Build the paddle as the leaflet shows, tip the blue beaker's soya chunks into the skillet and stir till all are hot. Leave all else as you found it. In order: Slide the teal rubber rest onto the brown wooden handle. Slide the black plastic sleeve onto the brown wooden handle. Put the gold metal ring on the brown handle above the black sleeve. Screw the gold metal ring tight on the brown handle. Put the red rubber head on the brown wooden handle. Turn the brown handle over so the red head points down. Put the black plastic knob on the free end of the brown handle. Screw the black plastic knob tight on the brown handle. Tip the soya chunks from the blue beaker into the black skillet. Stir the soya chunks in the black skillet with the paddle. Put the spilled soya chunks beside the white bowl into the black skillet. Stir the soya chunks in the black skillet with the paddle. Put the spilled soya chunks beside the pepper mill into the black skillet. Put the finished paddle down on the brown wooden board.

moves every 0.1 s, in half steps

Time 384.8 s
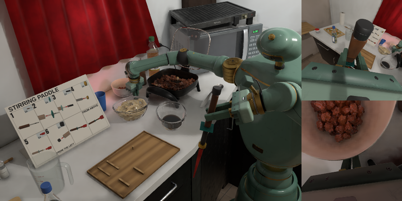C530 R459722639496599517567490574006e534658632 L529624436410536524527502596026e632646397

hold
hold
hold
hold
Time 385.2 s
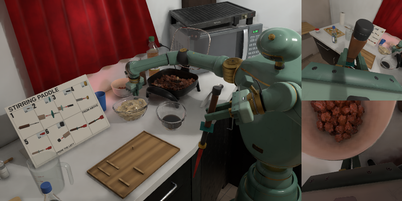C530 R459722639496599517567490574006e534658632 L529624436410536524527502596026e632646397

hold
hold
hold
hold
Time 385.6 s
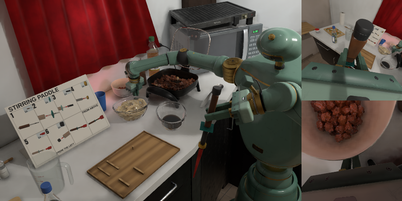C530 R459722639496599517567490574006e534658632 L529624436410536524527502596026e632646397

hold
R502502502500500500496
hold
R502504504
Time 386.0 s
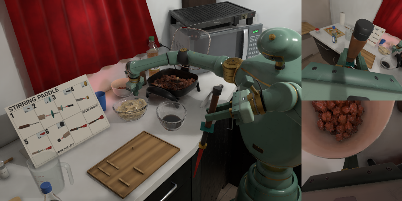C530 R459722639496599517567490574000e534658632 L529624436410536524527502596026e632646397

hold
hold
hold
hold
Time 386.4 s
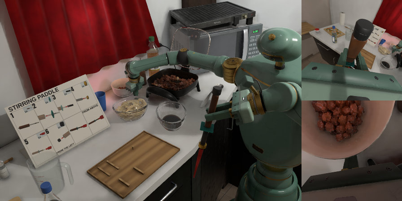C530 R459722639496599517567490574000e534658632 L529624436410536524527502596026e632646397

R502486500
R502468496
R502454492
R504446490
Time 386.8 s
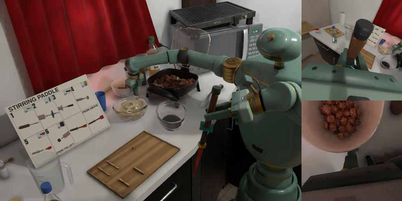C530 R460714638496599517567490574000e535657633 L529624436410536524527502596026e632646397

R504438488
R504432488
R504428490
R502426492
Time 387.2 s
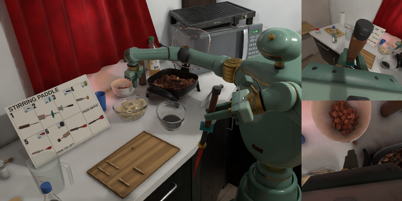C530 R460699636496598517567490574000e535655633 L529624436410536524527502596026e632646397

R502430494500500498500
R502440496
R502466498
R500488500
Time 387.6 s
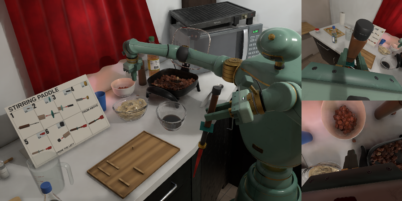C530 R460689635497599517567490574000e533653631 L529624436410536524527502596026e632646397

hold
hold
R506524510494492500514
R510548522488482502529
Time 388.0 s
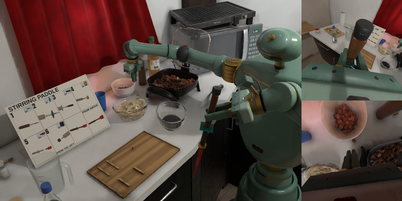C530 R460691635497599515565491575003e534653632 L529624436410536524527502596026e632646397

R513560530486478502500
R511564530486478502505
R506566522490484500500
R504564514494490500500
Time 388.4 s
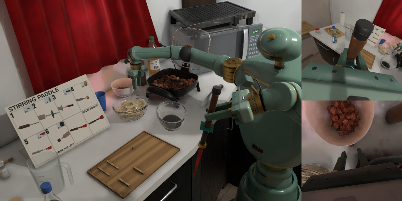C530 R462705641495600505553499585034e539655636 L529624436410536524527502596026e632646397

R500562506
R498556504
R498544502
R498530502
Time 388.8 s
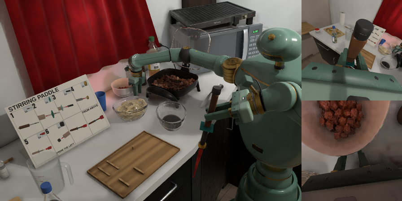C530 R462719642495600504552500586034e538656636 L529624436410536524527502596026e632646397

R500522502
R500520502
R500520500
R500518500
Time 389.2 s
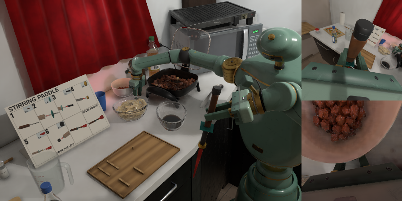C530 R462723642495600504552500586034e537657635 L529624436410536524527502596026e632646397

R500510500
hold
hold
R500506500
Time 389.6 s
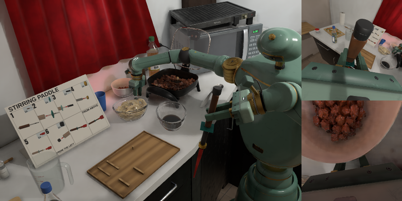C530 R462723642495600504552499586034e537657635 L529624436410536524527502596026e632646397

R500500500498500500497
hold
R500500500500500502497
hold
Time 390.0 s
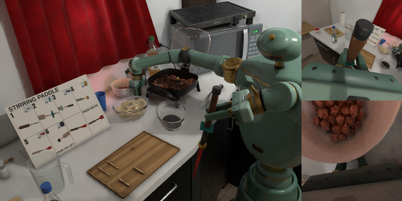C530 R462723642494600504552500586029e537657635 L529624436410536524527502596026e632646397

R500500500500500500497
hold
R500500500500500500497
hold
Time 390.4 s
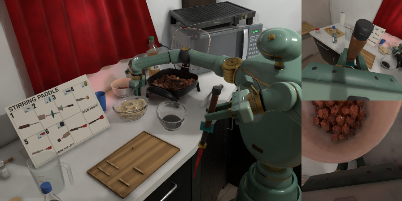C530 R462723642495600504552499586023e537657635 L529624436410536524527502596026e632646397

R500500500498500502497
hold
R500500500500500500497
hold
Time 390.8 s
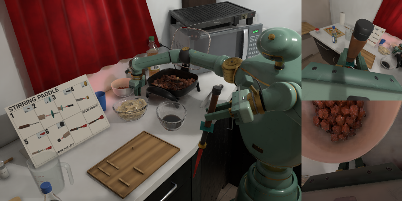C530 R462723642494600504552500586017e538657635 L529624436410536524527502596026e632646397

R500500500500500500497
hold
R500500500500500500497
hold
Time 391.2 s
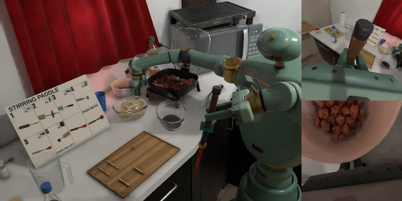C530 R462723642494600504552500586012e537657635 L529624436410536524527502596026e632646397

hold
hold
hold
hold
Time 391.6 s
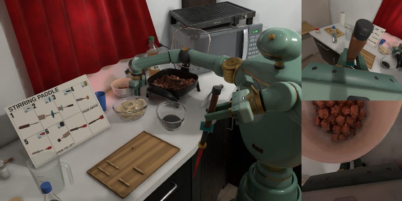C530 R462723642494600504552500586012e537657635 L529624436410536524527502596026e632646397

R500500500500500500503
hold
R502500502500500500497
hold
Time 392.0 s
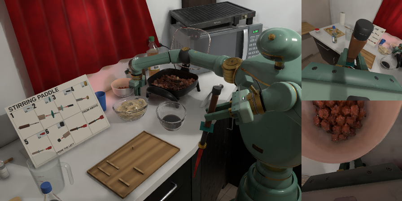C530 R462723642495600504552500586012e537657635 L529624436410536524527502596026e632646397

hold
R500500500500500500497
hold
R500492500
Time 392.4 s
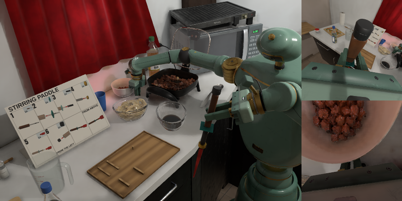C530 R462723642495600504552500586010e537657635 L529624436410536524527502596026e632646397

R502478500
R504468500
R504462498
R504456498
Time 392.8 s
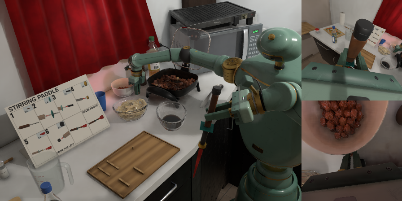C530 R462716642494600504551500586010e538656636 L529624436410536524527502596026e632646397

R504446498
R506440498
R506438498
R504438500
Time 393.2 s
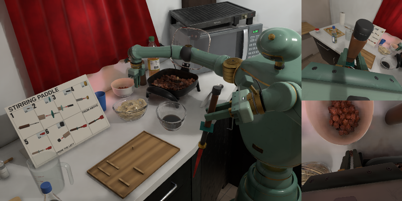C530 R463703641494600504552500586010e539655637 L529624436410536524527502596026e632646397

R502436500
R502440498
R502446498
R502464500
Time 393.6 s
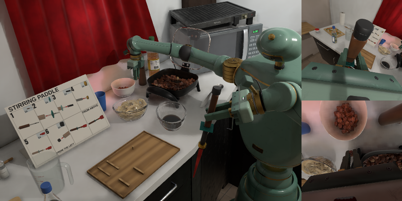C530 R463690641494600504552500586010e538653635 L529624436410536524527502596026e632646397

R502484502
hold
hold
hold
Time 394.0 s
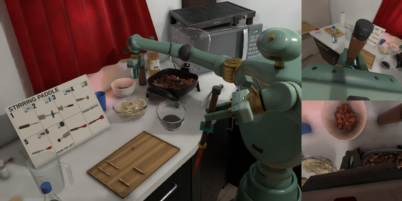C530 R463689641494600504552500586010e537653635 L529624436410536524527502596026e632646397

hold
hold
hold
hold
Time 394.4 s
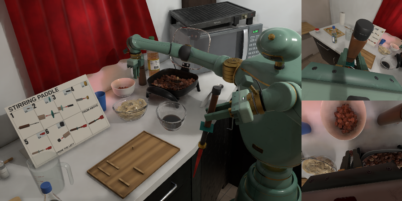C530 R463689641494600504552500586010e537653635 L529624436410536524527502596026e632646397

hold
hold
hold
hold
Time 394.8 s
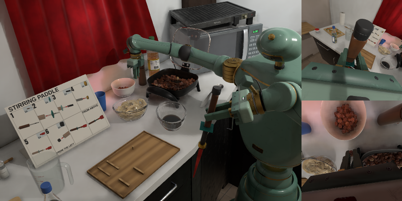C530 R463689641494600504552500586010e537653635 L529624436410536524527502596026e632646397

R502500498
R502502498498500500500
hold
R500502500
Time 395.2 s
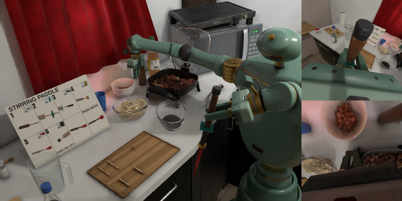C530 R463690641494600503552500586010e537653635 L529624436410536524527502596026e632646397

R500502498
R500502498e500498500
Re500498500
R502502498e498500498
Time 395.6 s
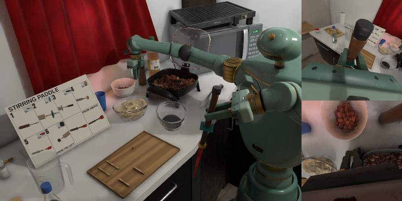C530 R463690641495600503552500586010e537653635 L529624436410536524527502596026e632646397

Re498498498
R500500498e498500498
R500500498498498500500e498498498
R500502498e498500498
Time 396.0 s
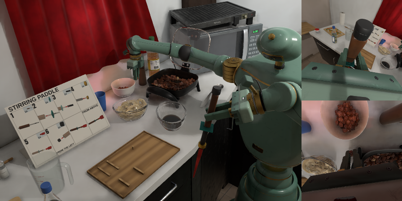C530 R463691640495600502551501586010e537653635 L529624436410536524527502596026e632646397

R500500498e498500498
R500500496e498500498
Re498500500
Re500500500
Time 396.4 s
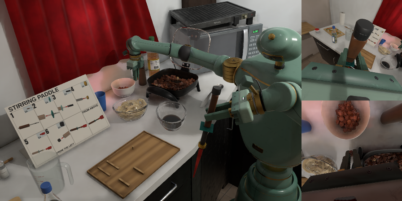C530 R463691639495600502551501586010e537653635 L529624436410536524527502596026e632646397

Re500500500
Re498500500
Re498498498
hold
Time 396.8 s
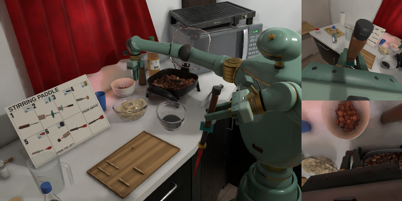C530 R463691639495600502551501586010e537653635 L529624436410536524527502596026e632646397

hold
hold
hold
hold
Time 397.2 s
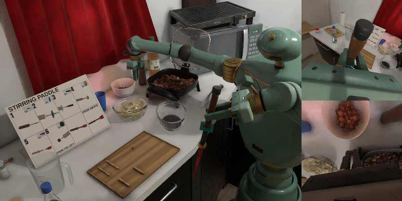C530 R463691639495600502551501586010e537653635 L529624436410536524527502596026e632646397

hold
hold
hold
hold
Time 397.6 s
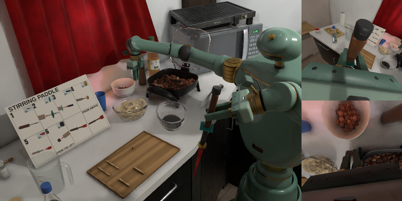C530 R463691639495600502551501586010e537653635 L529624436410536524527502596026e632646397

hold
hold
hold
hold
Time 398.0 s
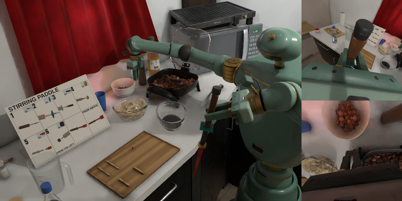C530 R463691639495600502551501586010e537653635 L529624436410536524527502596026e632646397

hold
hold
hold
hold
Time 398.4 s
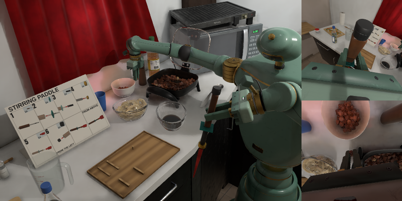C530 R463691639495600502551501586010e537653635 L529624436410536524527502596026e632646397

hold
hold
hold
hold
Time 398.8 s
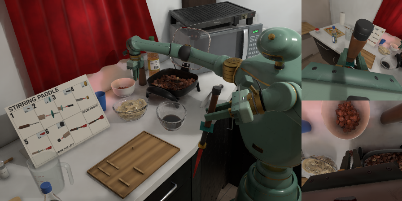C530 R463691639495600502551501586010e537653635 L529624436410536524527502596026e632646397

hold
hold
hold
hold
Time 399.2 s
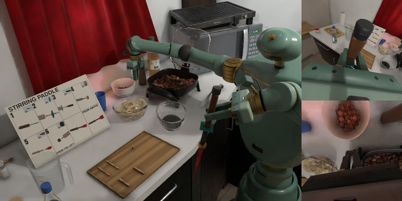C530 R463691639495600502551501586010e537653635 L529624436410536524527502596026e632646397

hold
hold
hold
hold
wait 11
